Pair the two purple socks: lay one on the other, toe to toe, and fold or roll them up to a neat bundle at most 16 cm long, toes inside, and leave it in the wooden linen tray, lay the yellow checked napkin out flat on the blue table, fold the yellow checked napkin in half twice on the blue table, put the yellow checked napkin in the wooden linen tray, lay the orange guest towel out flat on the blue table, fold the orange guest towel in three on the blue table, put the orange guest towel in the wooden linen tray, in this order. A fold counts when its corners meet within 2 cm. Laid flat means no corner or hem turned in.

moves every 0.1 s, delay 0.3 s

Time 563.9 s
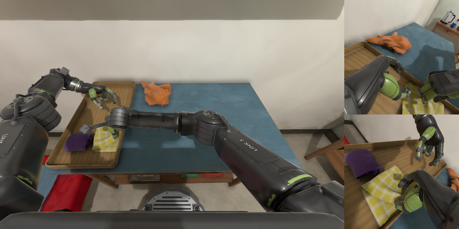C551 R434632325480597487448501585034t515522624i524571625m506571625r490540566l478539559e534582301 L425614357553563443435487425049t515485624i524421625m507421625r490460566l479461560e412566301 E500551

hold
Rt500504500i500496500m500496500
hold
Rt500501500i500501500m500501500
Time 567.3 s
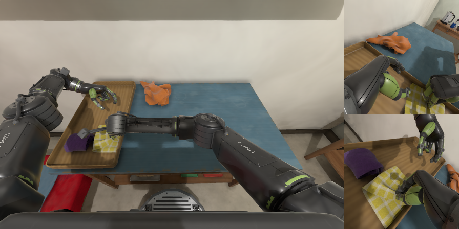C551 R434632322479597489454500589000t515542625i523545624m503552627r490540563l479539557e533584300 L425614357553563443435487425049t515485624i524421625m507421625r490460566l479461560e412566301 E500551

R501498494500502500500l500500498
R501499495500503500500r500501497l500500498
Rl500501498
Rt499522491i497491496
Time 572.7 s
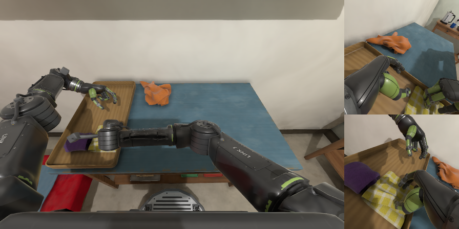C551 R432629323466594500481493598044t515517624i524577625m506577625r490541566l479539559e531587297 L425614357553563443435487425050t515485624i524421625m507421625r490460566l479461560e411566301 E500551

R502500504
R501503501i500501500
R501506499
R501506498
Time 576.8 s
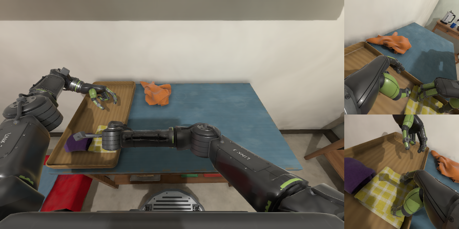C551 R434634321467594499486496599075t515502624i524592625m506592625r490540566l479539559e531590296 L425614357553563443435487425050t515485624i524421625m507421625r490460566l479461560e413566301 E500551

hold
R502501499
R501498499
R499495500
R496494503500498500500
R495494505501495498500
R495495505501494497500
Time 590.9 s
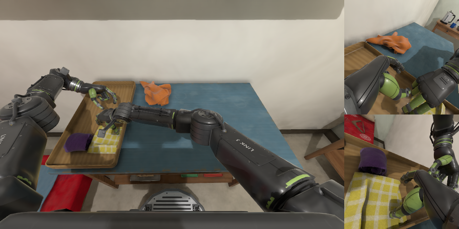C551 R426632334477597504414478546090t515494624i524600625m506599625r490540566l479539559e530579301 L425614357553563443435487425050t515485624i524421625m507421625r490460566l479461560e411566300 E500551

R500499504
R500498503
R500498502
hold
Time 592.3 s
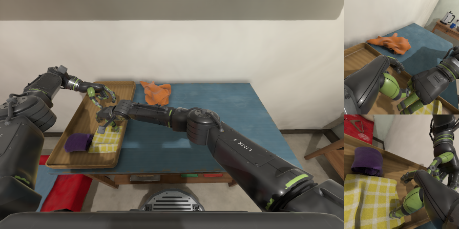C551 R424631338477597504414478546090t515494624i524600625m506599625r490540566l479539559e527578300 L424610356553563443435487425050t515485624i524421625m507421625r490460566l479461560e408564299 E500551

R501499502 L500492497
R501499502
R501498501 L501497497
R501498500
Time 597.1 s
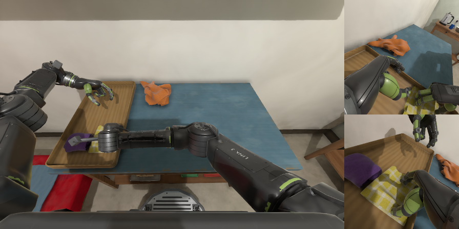C551 R431634319470595498478495597078t515500624i524594626m506593625r490540566l479539559e529588296 L423607356553563443435487425050t515485624i524421625m507421625r490460566l479461560e406562298 E500551

R501499502500501500500t500495500i500504500m500507500
R501499501500501500500t500496500e497494501
R501499501500501500500m500504500
hold
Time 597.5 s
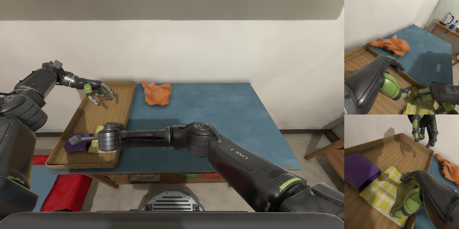C551 R431634320470596498479495598087t515496624i524598626m506598625r490540566l479539559e528588295 L423607356553563443435487425050t515485624i524421625m507421625r490460566l479461560e406562298 E500551

R501500499t500504501i500499500m500498500
Rt500509502i500496501m500495501r500500498l500501498
Rt500515502i500494501m500492500r500500497l500500497
Rt500514502i500494501l501500497
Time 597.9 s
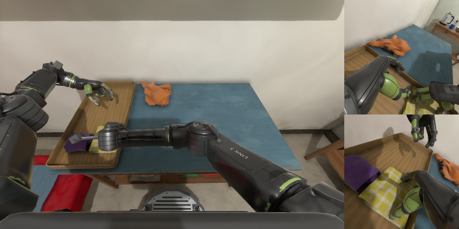C551 R431635321470596499480495598093t515492624i524599626m506602625r490540566l479539559e528587296 L423607356553563443435487425050t515485624i524421625m507421625r490460566l479461560e406562298 E500551

Rt500509501r500500497l501500497
Rt499503500r500500497
R501500500t499498499i500501499m500500501l500500498
Rt499497499i500502499m500501500r500500497l500501498
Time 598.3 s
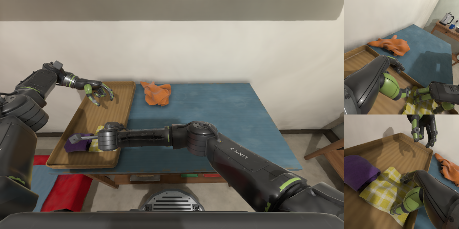C551 R431635321470596498480496598074t516504626i524593627m506595625r490540563l479539556e528587296 L423607356553563443435487425050t515485624i524421625m507421625r490460566l479461560e406562298 E500551

Rt499497499r499501498
Rt499497499r499502499l500501500
Rr500501501
R501499500500501500500t499496500i500502500m500502500r500500502l500500502
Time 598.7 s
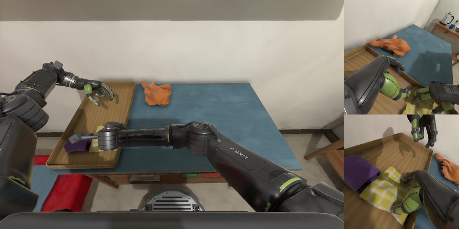C551 R431635321470596498480495598076t516503626i524594626m506595625r490540559l479540553e528587296 L423607356553563443435487425050t515485624i524421625m507421625r490460566l479461560e406562298 E500551

R501499501t499493500i500505500m500504500r500498503l500499504
R501499501t500491499i500505500m500507500r500498504
R501499501t500492498i500505499m500507500l500500503
R501499501500501500500t500494498i500504499m500506500r500500502l500500502
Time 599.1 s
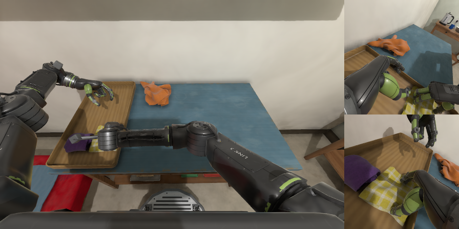C551 R431635321471596499481496598081t515500625i524596626m506596625r490541560l479540555e528587296 L423607356553563443435487425050t515485624i524421625m507421625r490460566l479461560e406562298 E500551

R501499500t500495499i500503500r500500502
R501499499500500500500t500499500
Rm499501500r500501501l501500501
R501498499t500502501r500501501
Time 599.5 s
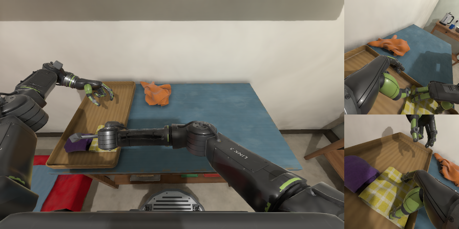C551 R431635322471596499482496598096t515490623i524603625m507604625r490539564l478540559e527587296 L423607356553563443435487425050t515485624i524421625m507421625r490460566l479461560e406562298 E500551

R501495499e498495503
R500491499
R500488499m500499500
R501485499
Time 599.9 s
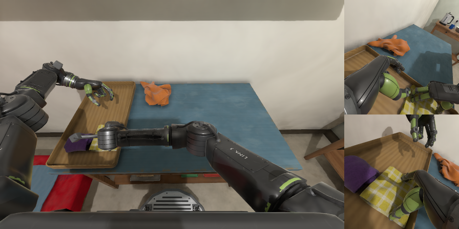C551 R431634322471596498481496598096t515490624i524603625m506605625r490540566l479540560e527586296 L423607356553563443435487425050t515485624i524421625m507421625r490460566l479461560e406562298 E500551

R505480500
R510476501
R515475502
R519475503500499500500t500502500
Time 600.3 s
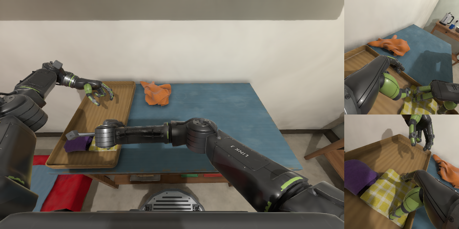C551 R431629322471596498481496598096t515491624i524603625m506604625r490540566l479540560e528583298 L423607356553563443435487425050t515485624i524421625m507421625r490460566l479461560e406562298 E500551

R524478505502495499500t500507502i500498501m500497501r500500499l500500499e522489514
R529481507504492498500t500502500i500497500m501496500r499500500l500499500
R536483510504490497500t500505501m500498500r500500499
R541484512504489497500t500500499m500497499r500500501e543483515
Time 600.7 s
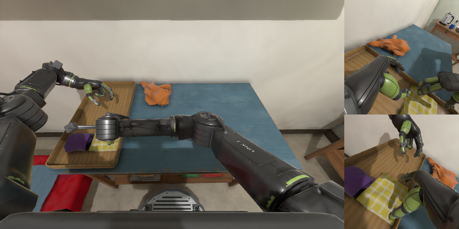C551 R439618324471596499478495597094t515493625i524603625m506603625r490540566l479540559e536580303 L423607356553563443435487425050t515485624i524421625m507421625r490460566l479461560e406562298 E500551

R545485514504489497500i500502499m500498500
R548486516504489497500t500500499i500503498m500497500e550483509
R549488517504489497500i500504498
R548488517505489497500t500502500m500498500
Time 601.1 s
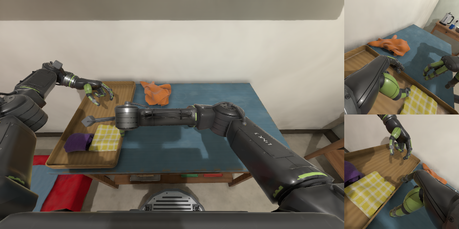C551 R454612328475597501465490593086t515497625i523596627m506599625r490540566l479539560e555574309 L423607356553563443435487425050t515485624i524421625m507421625r490460566l479461560e406562298 E500551

R545488515505489497500m500498500
R541490512504489497500t500504501i501507498e542484494
R534492510504489497500t500511501i500504499m500496500r500501498l500501498
R527494508504490497500t499501500i500498498m500498500r500501500l500501500
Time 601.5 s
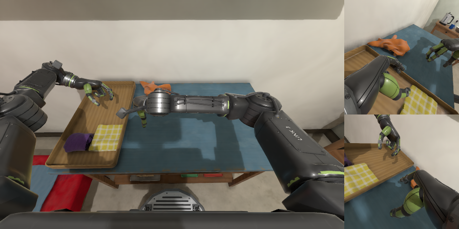C551 R474607336479598504450485585084t516497624i523595627m506597625r490540566l479539560e576568309 L423607356553563443435487425050t515485624i524421625m507421625r490460566l479461560e405562298 E500551

R516496504503494498500t500505500i500503499m500497500r500500499
Rt500495499m500501500r500500501l500500501
Ri501499499
R500499500i500497500
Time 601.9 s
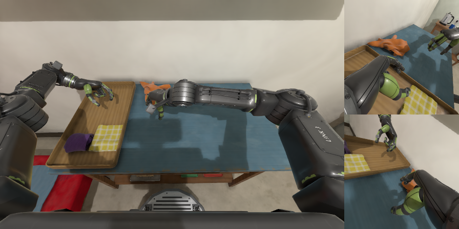C551 R487605341482598508437483575077t515503625i523595626m506594625r490541566l479540559e588564307 L423607356553563443435487425050t515485624i524421625m507421625r490460566l479461560e405562298 E500551

R502499501t499500500i500497499m500498500
R509501505503499502500t500501500i500497499
R518503510507498504500t500503500m500496500
R525504514508498505500i500499500m500499500
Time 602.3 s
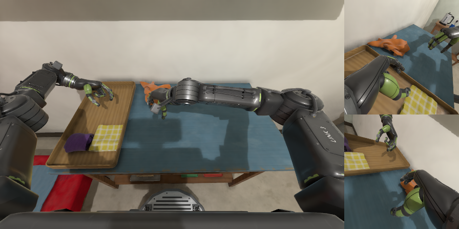C551 R488605341482598508436483575080t515500624i524596626m506594625r490540566l478539560e588564307 L423607356553563443435487425050t515485624i524421625m507421625r490460566l479461560e406562298 E500551

R529505517508498505500t500508501i500497501m500496500r500500499l500500499
R530506520508497505500t500503500i500495500m500497500r500499500l501500500
R530506522509497505500t500506500i500495500r500500499l500500499
R529507522509498505500t500501500m500497500r500500501l500500501e521502485
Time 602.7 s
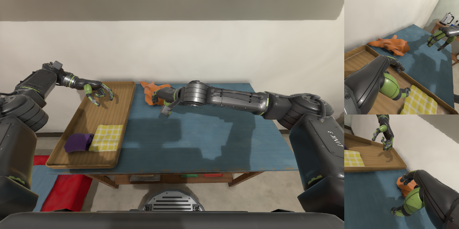C551 R497606348476596517436471571073t515504624i524593625m506591625r490540566l478539559e598567301 L423607356553563443435487425050t515485624i524421625m507421625r490460566l479461560e405562298 E500551

R528507521508498505500t500504500i500498500m500497500r500501500l500499500
R523507520508498505500t500510499i500495500m500493499r500500498l500500498
R517508519508498505500t500501500i500498500m500499500r499500500l501500500
R512508517507498505500t500507500i500494500m500495500r500500499l500500499
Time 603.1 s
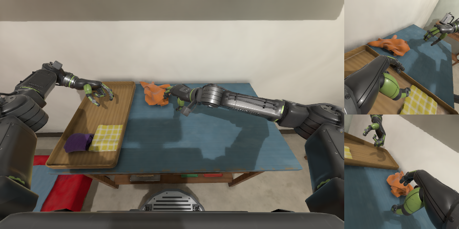C551 R507609357469591527436459565064t515508625i524588625m506587625r490540566l478539559e607568295 L423607356553563443435487425050t515485624i524421625m507421625r490460566l479461560e405562298 E500551

R509509516506498506500t500501500i500499500m500499500r500500501l500500501
R506510516505498506500t500507500i500497500m500496500r500500499l500500499
R505511516505497506500t500501500i500498500m500499500r500500501l500500501
R505510516505497506500t500505500i500495500m500496500r500500499l501500499
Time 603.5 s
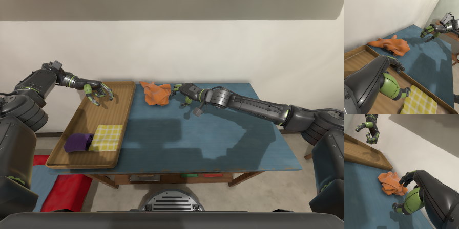C551 R513612365462585535437448558053t515514624i524583625m506582625r490540565l479539559e609571292 L423607356553563443435487425050t515485624i524421625m507421625r490460566l479461560e405562298 E500551

R505510515505498506500t500498500r500500501l501500501
R504511514505498505500t500502500i500499500m500498500
R503510512505498505500t500499500i501500500l500500501
R503508510505498506500t500504500i500498500m500499500
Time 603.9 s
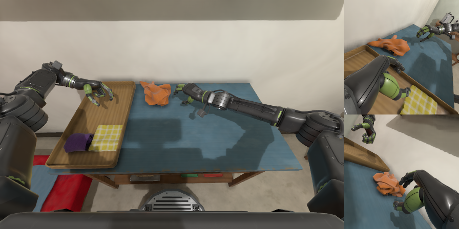C551 R515618374452578540440437550044t515519624i524578625m506578625r490540565l479539558e606574294 L423607356553563443435487425050t515485624i524421625m507421625r490460566l479461560e405562298 E500551

R503506507505498506500t500499500
R503503504
hold
hold
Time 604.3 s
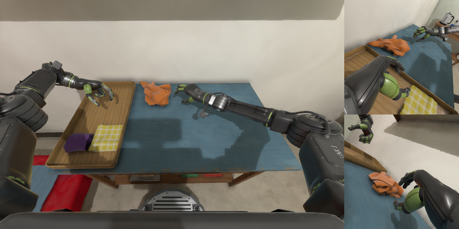C551 R516622379444571543444429543042t515520624i524577625m506577625r490540566l479539559e602578295 L423607356553563443435487425050t515485624i524421625m507421625r490460566l479461560e405562298 E500551

hold
hold
hold
R500499499
hold
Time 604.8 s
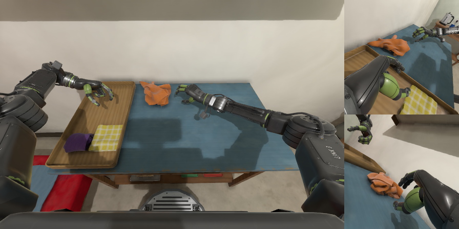C551 R516622379444570544445429543044t515518624i524576625m506577625r490540566l479539559e601578295 L422607356553563443435487425050t515485624i524421625m507421625r490460566l479461560e405562298 E500551

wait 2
R495500504501499502500t500503500i500499500m500499500
R490501509503498504500t500507499i500496500m500497500r500500498l500500498
R486501513503498504500t500503500i500499500m500499500r500500501l501500500
R484501514503498504500t500507499i500496499m500496499r500500499l500500499
R483501515504498505500t500498500i500499500m500498500r500500501l500500501
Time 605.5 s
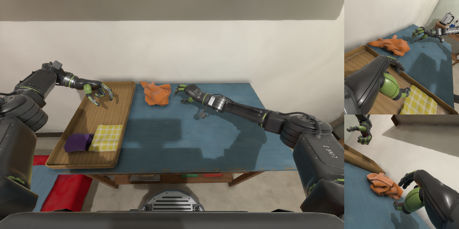C551 R514622382441567544446426541040t515520624i524575625m506576625r490540565l479539559e598579297 L422607356553563443435487425050t515485624i524421625m507421625r490460566l479461560e405562298 E500551

R483501514504498504500t500498500i500501500m500501500
R483501511503498504500t500502500i500499500m500499500
R484500508503498504500t500499500i500499500m500499500
R486500504i500499500
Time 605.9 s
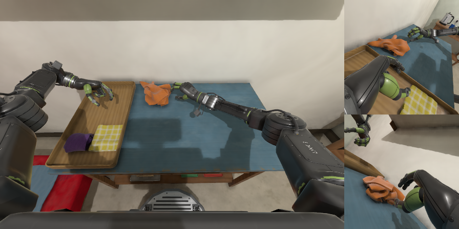C551 R506623388435561545450421535036t515522624i524573625m506573625r490540566l478539559e586582301 L423607356553563443435487425050t515485624i524421625m507421625r490460566l479461560e405562298 E500551

R488499501
R489498500
R489497500
R489497500
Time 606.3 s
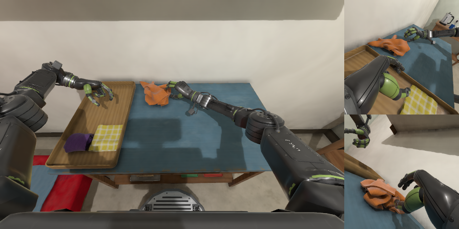C552 R500623391432558545452418532036t515522624i524572625m506573625r490540566l478539559e576584303 L423607356553563443435487425050t515485624i524421625m507421625r490460566l479461560e405562297 E500551

R490497499
R492498499
R495498499t500504500i500496500m500496500
R498500498
